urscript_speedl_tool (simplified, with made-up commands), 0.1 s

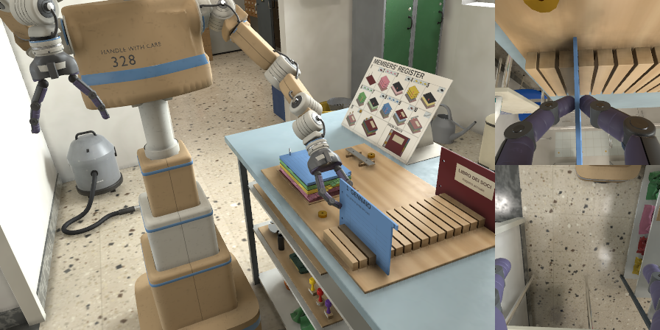R -424 284 846, 0 100 0, 94 0 34, 126, tips 0 -74 146, 0 74 147. L 184 592 894, 25 64 -72, 95 0 32, 1, tips 0 9 147, 0 -9 148. Base. Camera 679, -5 46 89, 99 10 0

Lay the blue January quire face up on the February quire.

right: speedl(in_tool([0.000, 0.000, 0.000, 0.00, 0.00, 0.00]), a=5)
right: rq_move(0)
right: set_thumb([0.000, 0.000, 0.000])
right: set_index([0.000, 0.000, 0.000])
left: speedl(in_tool([0.000, 0.000, 0.000, 0.00, 0.00, 0.00]), a=5)
left: rq_move(255)
left: set_thumb([0.000, -0.109, -0.075])
left: set_index([0.000, 0.152, -0.125])
set_base([0.000, 0.000, 0.00])
